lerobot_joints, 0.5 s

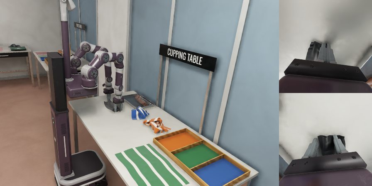R joints -16 49 36 96 -2 -2 -72, 357 -101 14, 0 0 -100, -100 0 0, 50. L joints -12 35 57 83 3 5 -81, 360 126 26, 0 0 -100, 100 0 0, 3. Torso joints 805. Base. Camera -455 -1712 885, 51 78 -36, 85 -52 6
{"right_j1.pos": -16.5, "right_j2.pos": 49.1, "right_j3.pos": 36.5, "right_j4.pos": 96.0, "right_j5.pos": -1.6, "right_j6.pos": -1.8, "right_j7.pos": -71.9, "right_grip.pos": 54, "left_j1.pos": -11.7, "left_j2.pos": 35.4, "left_j3.pos": 56.9, "left_j4.pos": 83.0, "left_j5.pos": 2.7, "left_j6.pos": 4.8, "left_j7.pos": -81.2, "left_grip.pos": 4, "t1.pos": 804.8, "forward.pos": 0.0, "left.pos": 0.0, "turn_left.pos": 0.0}

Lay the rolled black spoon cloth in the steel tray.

{"right_j1.pos": -16.5, "right_j2.pos": 49.9, "right_j3.pos": 36.4, "right_j4.pos": 95.3, "right_j5.pos": -1.7, "right_j6.pos": -1.7, "right_j7.pos": -71.8, "right_grip.pos": 48, "left_j1.pos": -11.7, "left_j2.pos": 35.4, "left_j3.pos": 56.8, "left_j4.pos": 82.9, "left_j5.pos": 2.7, "left_j6.pos": 5.0, "left_j7.pos": -81.3, "left_grip.pos": 0, "t1.pos": 804.4, "forward.pos": 0.0, "left.pos": 0.2, "turn_left.pos": 0.0}
